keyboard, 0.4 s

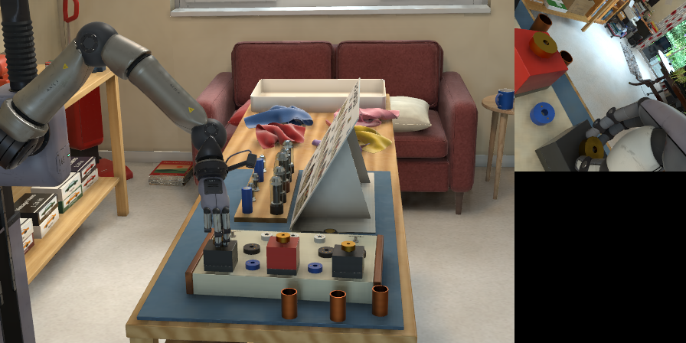R -86 607 1432, -1 100 -1, 10 -1 -99, 18, tips 13 24 104, 20 54 105, 5 55 105, -9 34 54. Base. Camera 718, -1 31 95, 100 3 0

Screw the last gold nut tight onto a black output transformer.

> d1 r1 s1 e22 x17 thumb 0 -1 1 index 0 -1 0 middle 0 -3 -1 ring 0 0 -2
